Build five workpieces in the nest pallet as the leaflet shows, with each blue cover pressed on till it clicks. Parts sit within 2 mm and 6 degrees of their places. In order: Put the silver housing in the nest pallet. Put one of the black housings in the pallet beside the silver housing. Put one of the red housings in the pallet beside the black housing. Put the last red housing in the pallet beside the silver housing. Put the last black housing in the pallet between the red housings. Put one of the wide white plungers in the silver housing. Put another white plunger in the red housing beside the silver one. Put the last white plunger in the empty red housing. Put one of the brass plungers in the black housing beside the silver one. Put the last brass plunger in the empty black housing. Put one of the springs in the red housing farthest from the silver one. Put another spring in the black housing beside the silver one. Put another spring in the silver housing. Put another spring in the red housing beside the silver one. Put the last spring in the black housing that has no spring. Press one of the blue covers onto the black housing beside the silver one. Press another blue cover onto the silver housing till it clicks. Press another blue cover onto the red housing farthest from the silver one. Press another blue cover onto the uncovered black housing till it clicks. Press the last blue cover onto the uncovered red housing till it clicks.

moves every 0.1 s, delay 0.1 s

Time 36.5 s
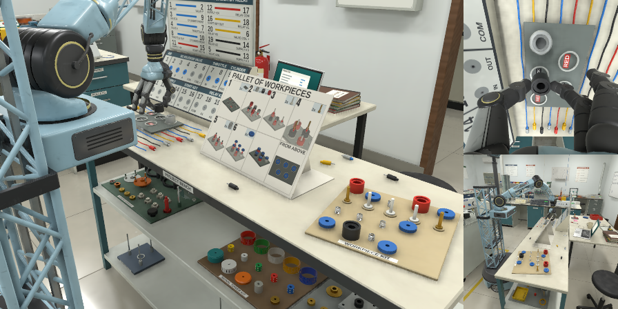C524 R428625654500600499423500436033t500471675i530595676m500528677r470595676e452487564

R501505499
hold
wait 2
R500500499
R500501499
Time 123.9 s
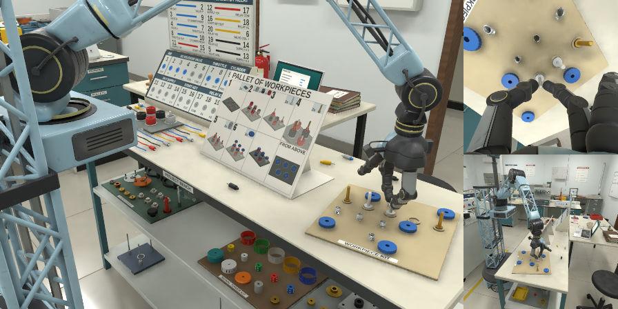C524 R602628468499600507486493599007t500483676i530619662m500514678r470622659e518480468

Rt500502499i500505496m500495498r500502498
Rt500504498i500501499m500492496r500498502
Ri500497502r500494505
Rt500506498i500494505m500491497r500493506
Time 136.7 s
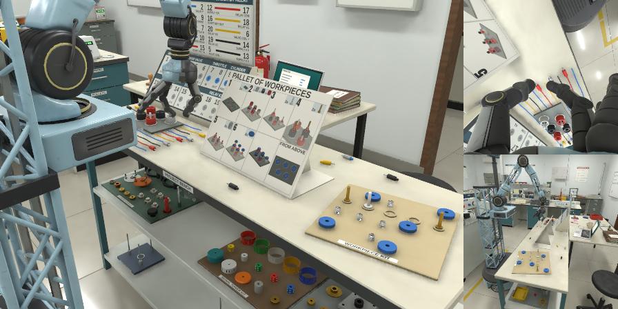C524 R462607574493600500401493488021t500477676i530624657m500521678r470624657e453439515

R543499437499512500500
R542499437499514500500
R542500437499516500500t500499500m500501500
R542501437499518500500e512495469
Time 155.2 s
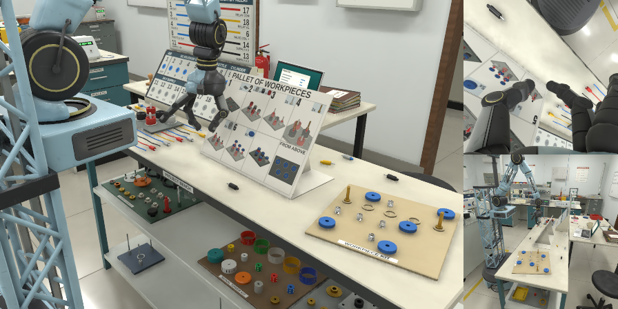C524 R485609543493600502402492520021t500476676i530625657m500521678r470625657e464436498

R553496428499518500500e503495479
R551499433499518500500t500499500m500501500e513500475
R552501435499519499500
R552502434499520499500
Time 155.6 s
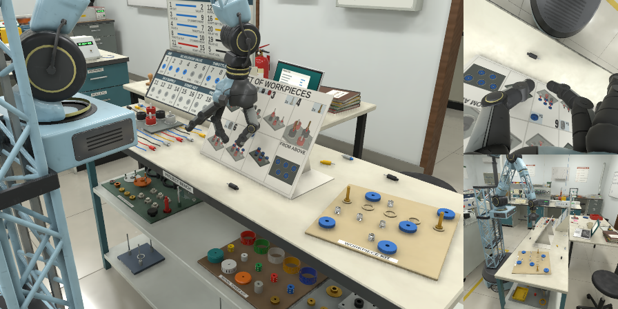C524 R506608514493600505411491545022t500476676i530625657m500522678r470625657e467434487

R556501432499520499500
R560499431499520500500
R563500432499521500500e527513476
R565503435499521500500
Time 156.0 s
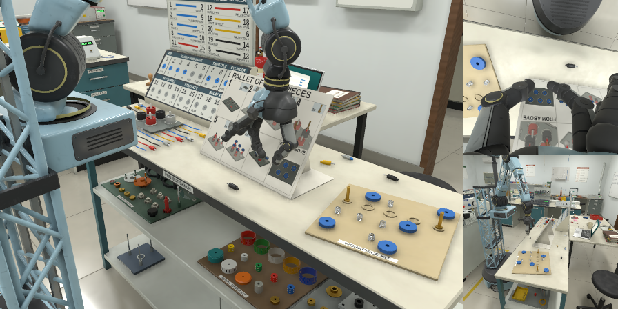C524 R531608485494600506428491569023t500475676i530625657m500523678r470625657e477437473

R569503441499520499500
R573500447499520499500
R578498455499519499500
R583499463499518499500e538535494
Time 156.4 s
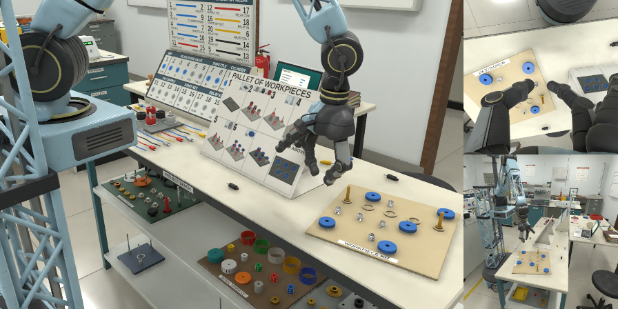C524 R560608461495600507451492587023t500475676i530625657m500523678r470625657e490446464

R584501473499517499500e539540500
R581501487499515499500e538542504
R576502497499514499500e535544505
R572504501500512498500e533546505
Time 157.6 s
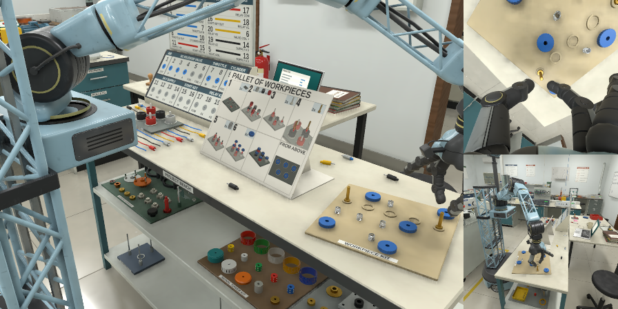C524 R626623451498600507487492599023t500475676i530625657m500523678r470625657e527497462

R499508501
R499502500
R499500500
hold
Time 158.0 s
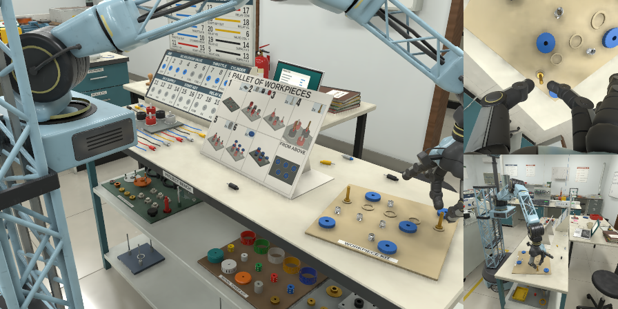C524 R626626452499600507486492599023t500475676i530625657m500523678r470625657e528499462

hold
R499501501
R498502501t500503499i500497503m500495499r500497502
R498504501t500501500i500501500m500499500r500500499
R499505501r500501499
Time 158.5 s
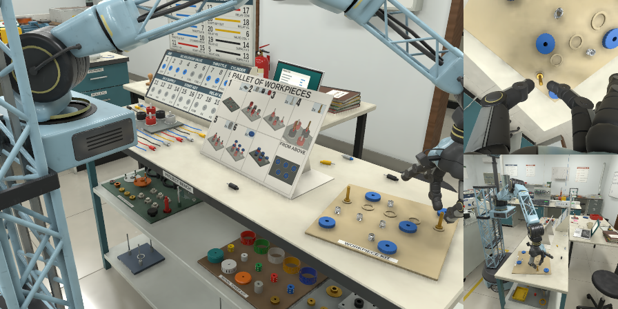C524 R625627452499600507486492599021t500476676i530624658m500521677r470623658e527499462

R499505501t500503499i500498501m500497499r500500501
R499503500t500501500i500499500m500500501r500501499
Rm500499500r500499501
Rt500503499i500501499m500495498r500497502
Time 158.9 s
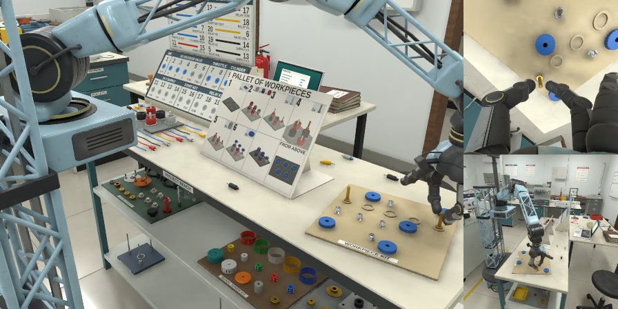C524 R625628452499600507486492599018t500478675i530619662m500520678r470623659e528500462

Rt500499500i500506495m500499500r500503497
Rt500502499i500504496m500496499r500503497
Rt500499501i500506495m500502502r500506494
Rt500503501i500503497m500498501
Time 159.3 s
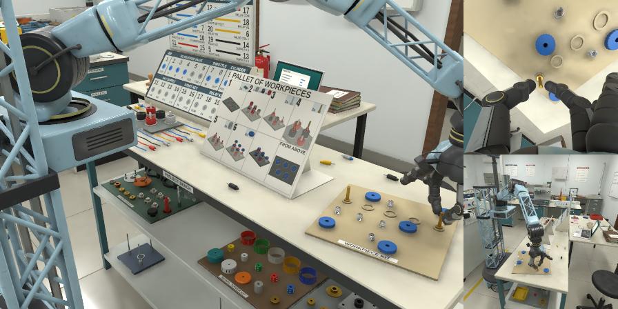C524 R625628452499600507486492599015t500478675i530622660m500517677r470619662e528499462

Rm500497501
Rt500504500m500495500
Rt500505500m500495500
Rt500505500m500495500
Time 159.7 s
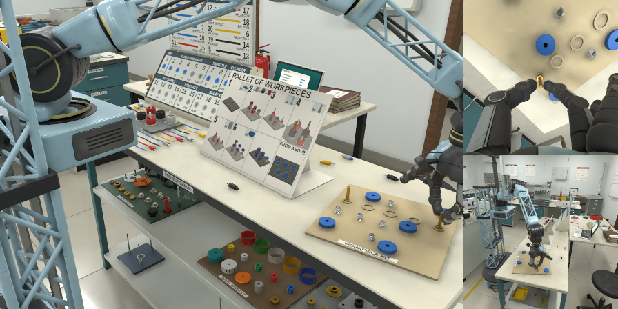C524 R625628452499600507486492599009t500481676i530624657m500514678r470619662e528499462

Rt500505500m500495500
Rt500501500m500499500
Rt500502499i500498502m500495498r500504496
Rt500504498i500493506m500492496r500500499
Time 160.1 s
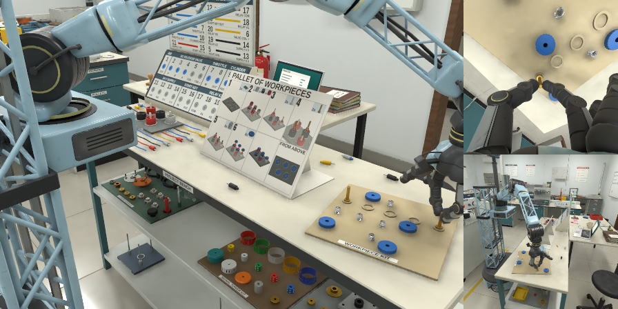C524 R625628452499600507486492599005t500484676i530624657m500513679r470619662e528499462

Rr500497503
Rt500505498i500492506m500491497r500496503
Ri500492506m500492497r500497502
Ri500492506r500497502
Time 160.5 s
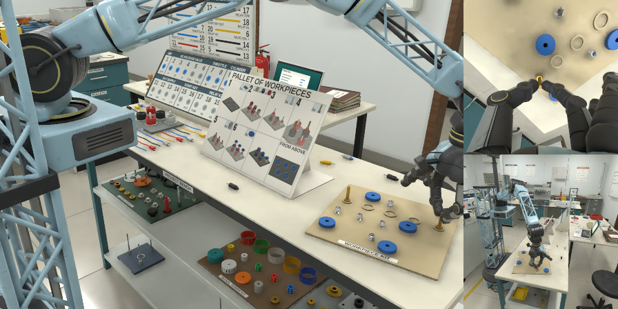C524 R625628452499600507486492599003t500484676i530617663m500511678r470614666e528499462

Ri500492505r500495504
Ri500492505r500494504
R500497500i500493504r500495503
R500493500i500492504r500499501
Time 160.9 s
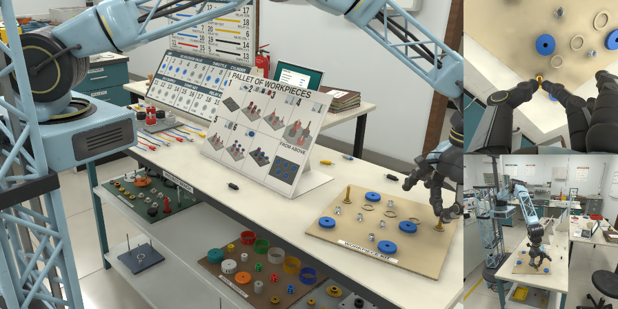C524 R625628452499600507486492599003t500484676i530607670m500511678r470609670e528499462

R500487500r500498501
R499481500
R499472500r500501499
R497465500
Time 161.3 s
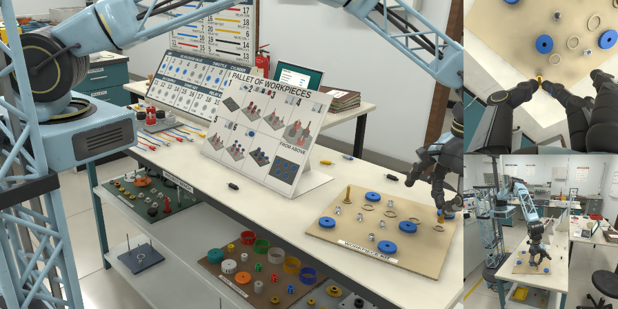C524 R625622452499600507486492599003t500484676i530600673m500511678r470603674e527496462

R488461500500498500500e486468505
R475463501500496500500e480460506
R458473503500492500500
R443485504500489501500
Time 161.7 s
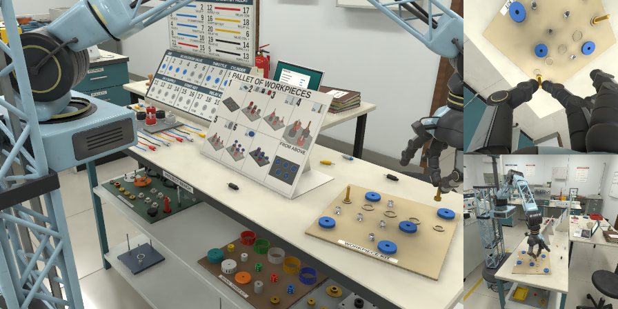C524 R618607452500600507482493598003t500484676i530600673m500511678r470606672e520483463

R432493504500486501500
R427496504500485501500
R423496511500483501500
R420496521500481501500e460457505
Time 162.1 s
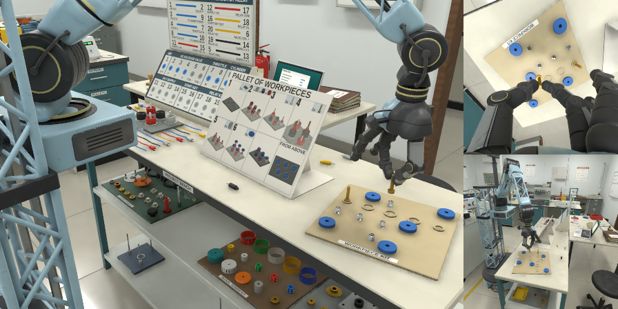C524 R590604454498600507463493593003t500484676i530600673m500511678r470606672e506462463

R419496534500479501500
R421497542499479501500
R426498548499478502500
R430500553500477502500
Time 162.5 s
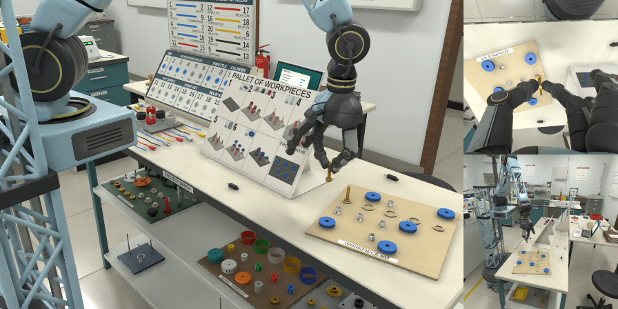C524 R557603468497600505437494578003t500484676i530600673m500511678r470606672e488445465

R435500559500476502500e470482521
R440499562500476501500e472485525
R442499566500477501500e474488526
R441501568500477501500e477491527
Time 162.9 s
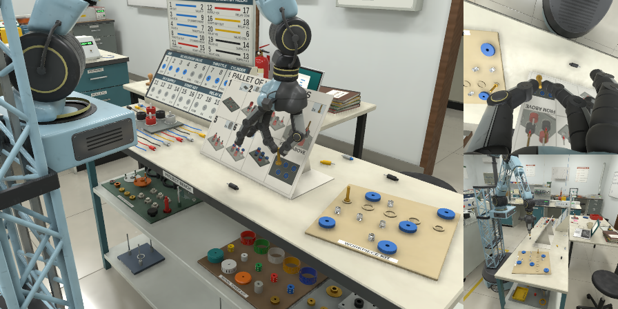C524 R530603493495600503415494552003t500484676i530600673m500511678r470606672e475436474

R442502569501477501500e479494529
R443502569501477501500e480496529
R443500567500478501500
R443498564500480501500
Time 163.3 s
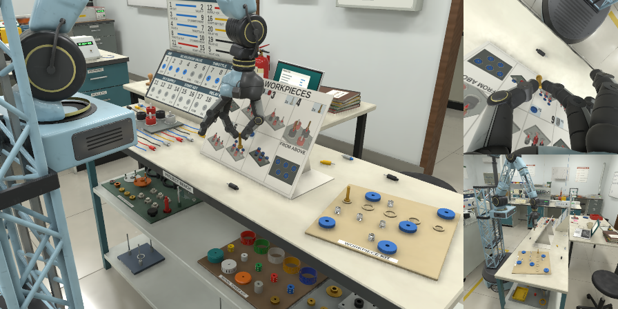C524 R509603518494600502403494525003t500484676i530600673m500511678r470606672e465433486

R444497563501481501500i500501500m500493497r500505496
R444499564501482501500m500492497
R447502566501484501500
R450503569501485501500i500499501e484509539
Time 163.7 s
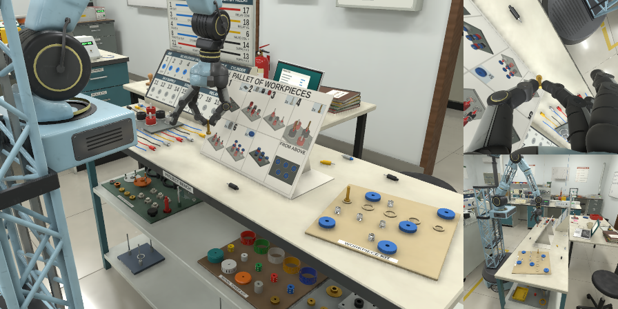C524 R482603548493600499400493494003t500484676i530601673m500511678r470605672e456433498

R452503572501488501500e483512541
R452501576501491500500e483514542
R454501578500495500500m500493497e485518542
R460502577t500505498i500501499e486521543
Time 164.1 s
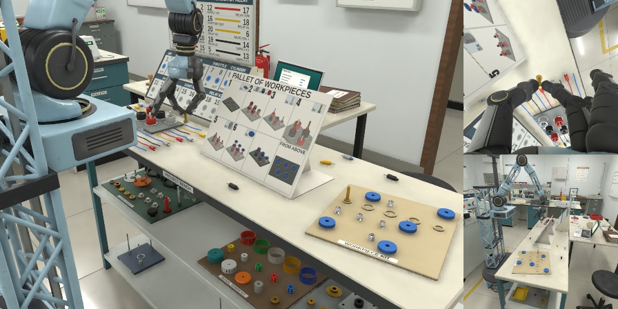C524 R464604574493600498402493479003t500484676i530601674m500511678r470605672e449438516

R463503576i500500499e485523543
R464503576e485525542
R466502575r500506496e485527540
R470502573e485529539
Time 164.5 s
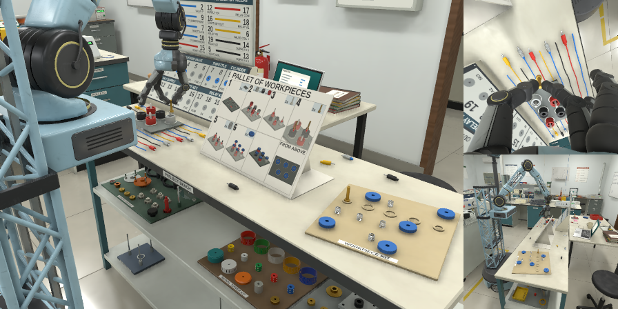C524 R446605610493600497403493478003t500485676i530600673m500511678r470605672e442447534

R473503569e486530537
R476504565e488532535
R480504558e489532531
R483504551e490530527
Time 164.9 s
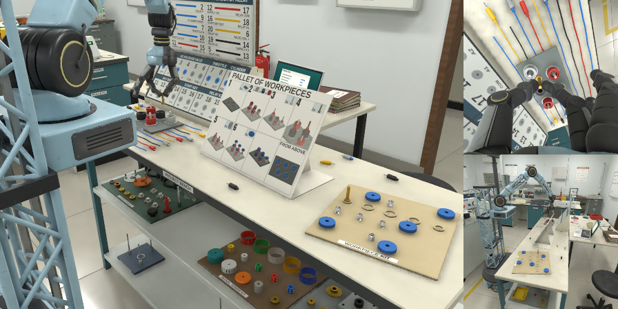C524 R435606639493600497403493478003t500485676i530600673m500511678r470608670e436461550

R487511540e492528523
R490520528e494526520
R495525515
R498523506
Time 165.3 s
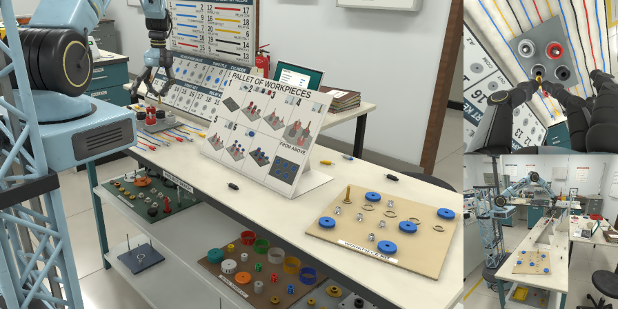C524 R429612654493600497403493478003t500485676i530600673m500511678r470608670e432474561

R500517501
R500511500i500500501
R500505500t500503499i500502499m500496498r500504497
Ri500505498r500506496
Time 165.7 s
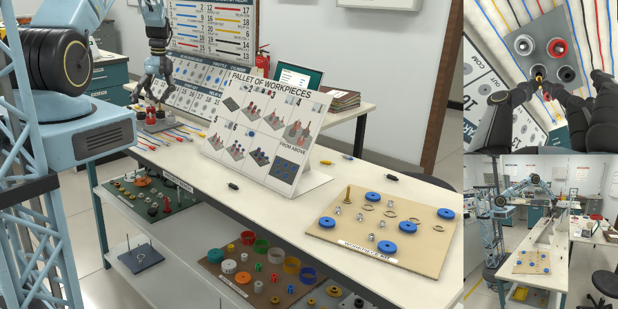C524 R428618655493600498403493478003t500485676i530601673m500511678r470608670e432479565

Ri500506496r500507495
Ri500507496r500507495
Rr500505496
R500500499
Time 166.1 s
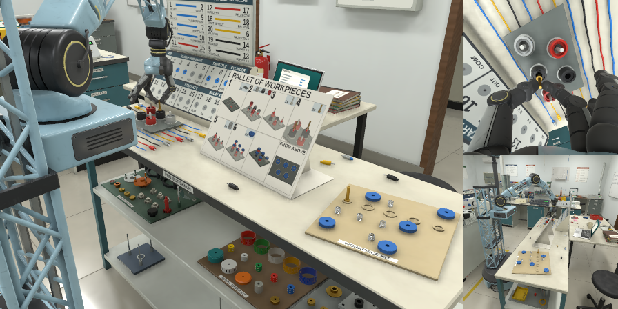C524 R429619655493600498403493478003t500485676i530606670m500512678r470613667e432479565

R500501498
R500502498
R500502499
R500503500
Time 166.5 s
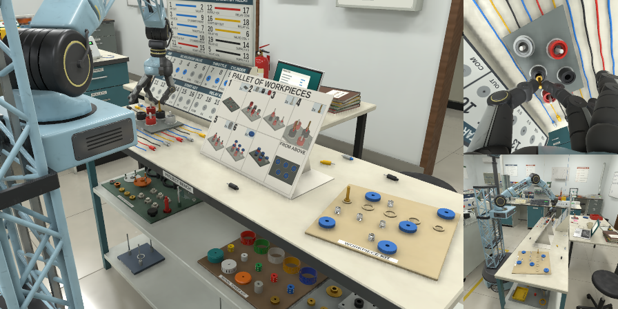C524 R428619654493600498403493478003t500485676i530609669m500512678r470612667e433479565

hold
R500502500i500502499
hold
hold
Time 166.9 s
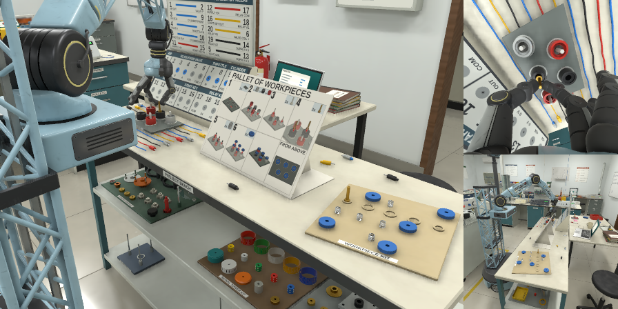C524 R428620655493600498403493478003t500485676i530610668m500512678r470612667e433479565

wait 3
R501500500
R501501500
R501502500
R500503500
R500504500
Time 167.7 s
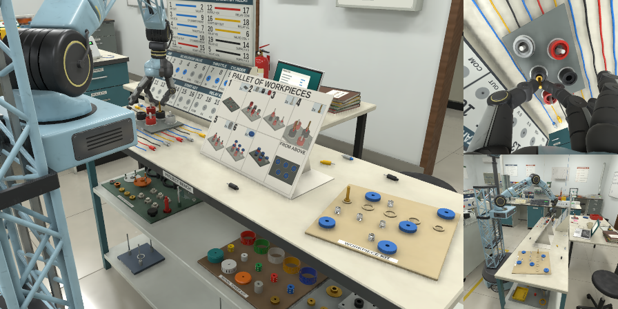C524 R429621655493600498403493478003t500485676i530611668m500512678r470612667e433480565

R500504500
R500504499
R500505499
R501505499
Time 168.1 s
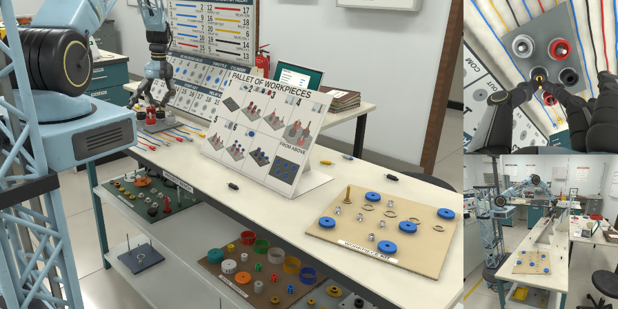C524 R429623655493600498403493478003t500485676i530611668m500512678r470612667e433481566

R501505500
R501504500
R500503500
R500502500
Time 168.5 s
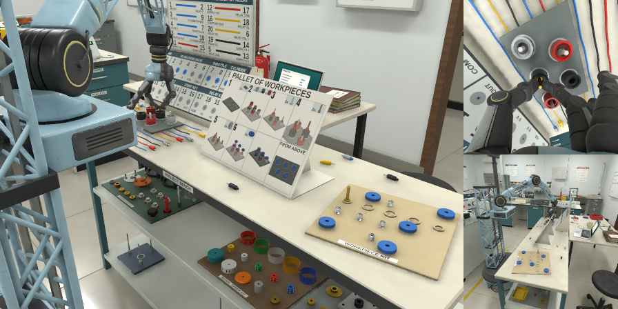C524 R429625655493600498403493478003t500485676i530611668m500512678r470612667e433482566

hold
R500501499
hold
R500500500
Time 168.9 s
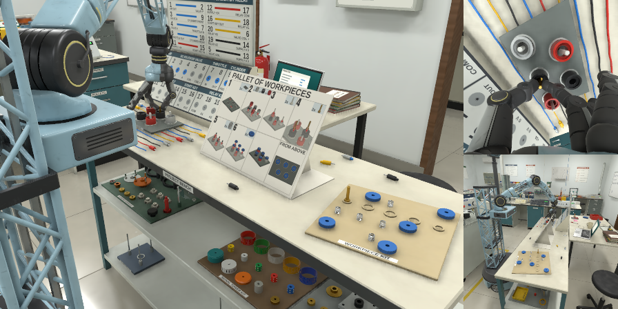C524 R429626655493600498403493478003t500485676i530611668m500512678r470612667e433483567

hold
hold
Rt500502499m500497499r500503498
Rt500501500m500499500r500501499
Rt500499500m500501500r500501500
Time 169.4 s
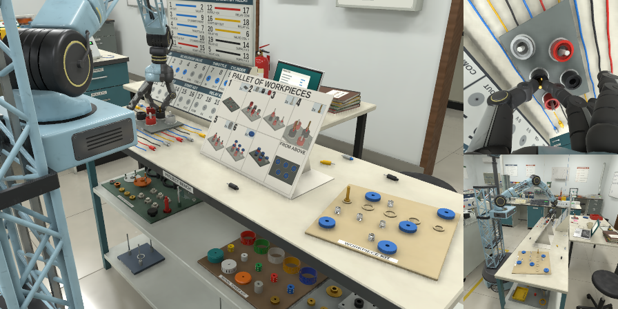C524 R429626655493600498403493478003t500485676i530611668m500512678r470612667e433483567

hold
Rt500499500m500501500r500501499
Rt500498500m500501500r500500501
Rt500496500m500504500r500497502
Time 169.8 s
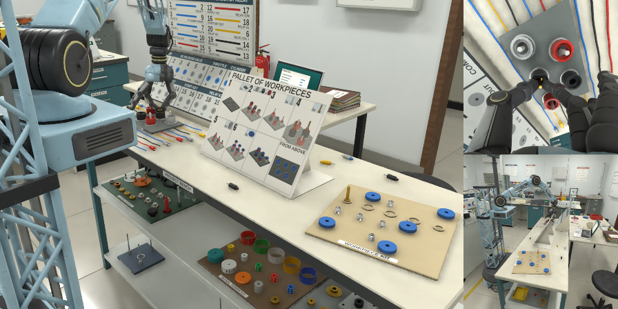C524 R429626655493600498403493478006t500483676i530611668m500513678r470612667e433483567

Rt500494500i500506496m500507500r500504497
Ri500509493r500510492
Rt500497500i500511492
Ri500508493r500506495
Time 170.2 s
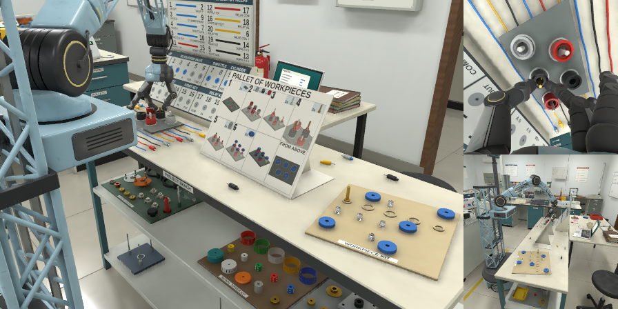C524 R429626655493600498403493478016t500479676i530615665m500519678r470612667e433483567

Ri500506495r500505496
Rr500505496
hold
Rr500505496
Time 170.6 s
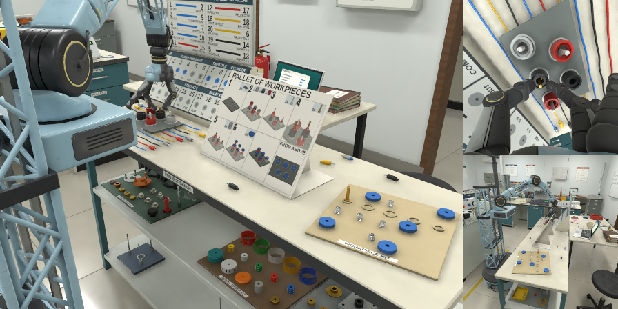C524 R429626655493600498403493478019t500478676i530624658m500520678r470617664e433483567

Rr500505495
hold
Rr500504496
R500497499
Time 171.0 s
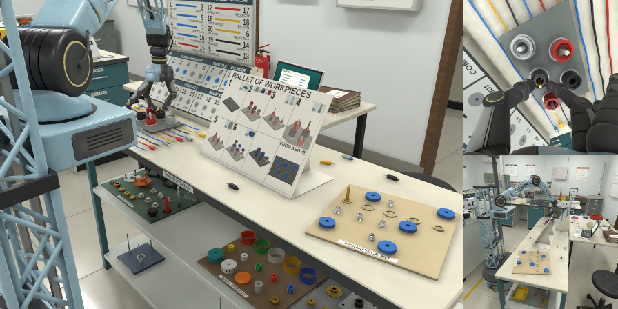C524 R429626655493600498403493478019t500478676i530625657m500520678r470620661e433483567

R500492499
R501485499
R501479499
R501474496
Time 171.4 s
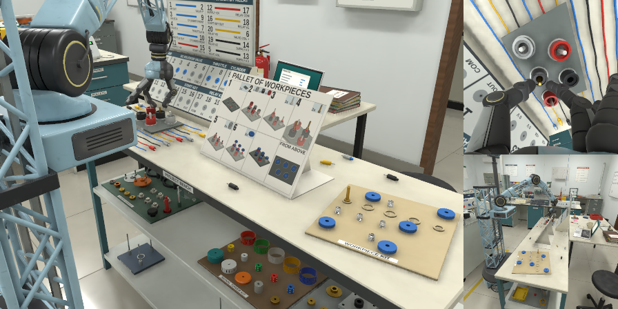C524 R429622654493600498403493478019t500478676i530625657m500520678r470621661e433481566

R502472490r500505496
R507474477
R511481463e504467475
R513490449r500501499e506465472
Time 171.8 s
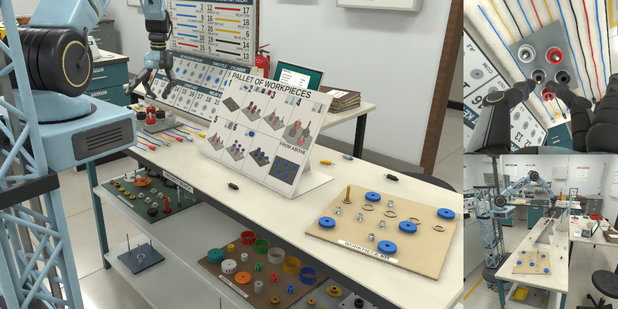C524 R430612650493600499403493478019t500478676i530625657m500520678r470623658e434471559

R514496440e508466469
R516498433e510467466
R520498430t500499500m500501500e512468464
R524497427e514469462
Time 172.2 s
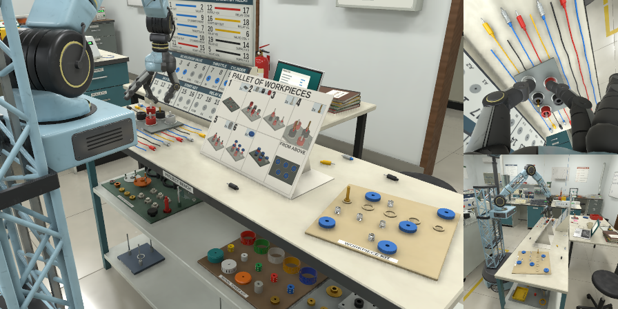C524 R437609622493600499403493478019t500478676i530625657m500520678r470625657e437457546

R529496426e515471460
R532496425e516474459
R534497426499501500500e516477460
R535498430499504500500e515480462
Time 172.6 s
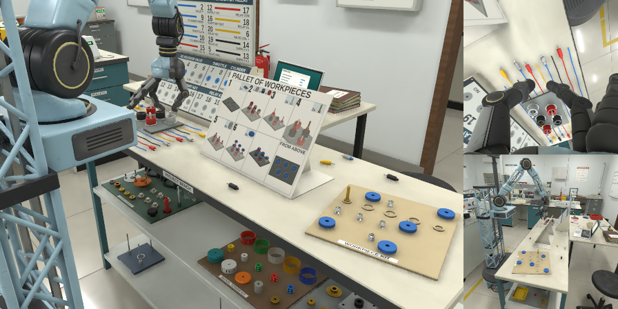C524 R449608591493600499403493478020t500477676i530625657m500521678r470625657e443444529

R536498433499509501500e514483464
R537497433499514501500e513485464
R540498433499518500500
R545500433499521500500
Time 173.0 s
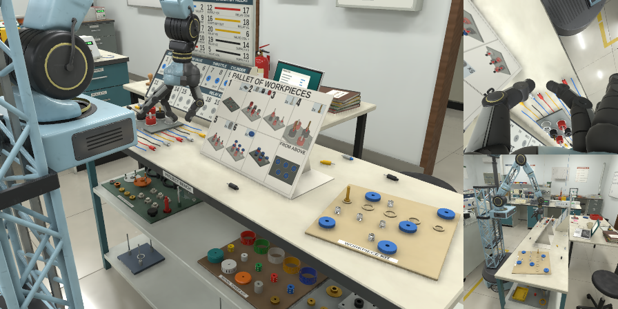C524 R462607566492600500401493490021t500477676i530625657m500521678r470625657e449436513

R549503435499523500500t500499500m500501500
R550503437499525500500
R548502438499527500500
R546500437499529500500
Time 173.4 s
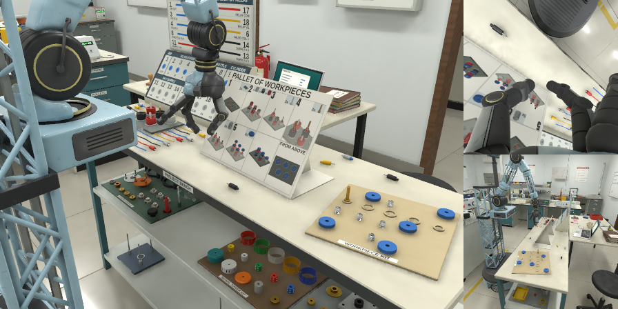C524 R484608536493600503404492527022t500476676i530625657m500522678r470625657e458434498

R545500436499530500500t500499500e513498473
R546500435499531499500
R547500434499532499500
R548499434499532500500
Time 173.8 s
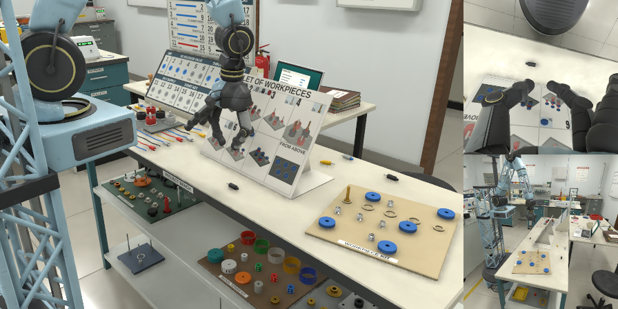C524 R503608509494600506425492566023t500475676i530625657m500522678r470625657e465433485

R548498435499532500500
R548500438499532500500
R549502440499532499500e521510484
R555501442499531499500e524513488
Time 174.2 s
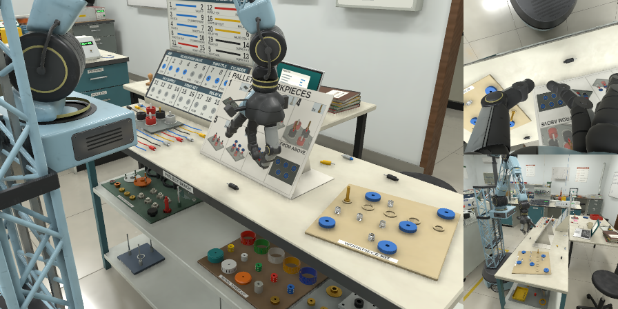C524 R524607482497600508464492593023t500475676i530625657m500522678r470625657e472435473

R561499446499530499500e527516490
R566499455499528500500e530520495
R568500469499527500500e531524503
R567502495499525499500e530526516
